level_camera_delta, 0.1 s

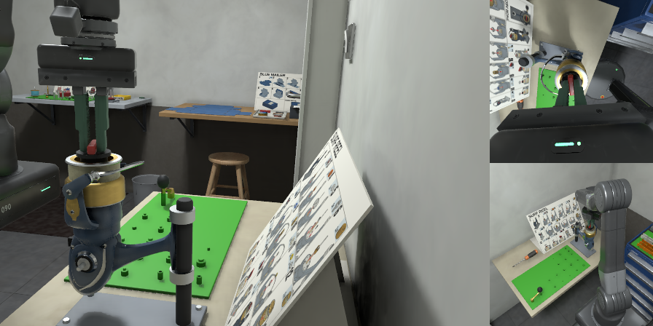R -194 116 531, 0 100 0, -98 0 -19, 9. Base. Camera 373, 1 25 97, 100 -5 0

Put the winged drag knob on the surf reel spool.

R499501500500554500497 B500500500
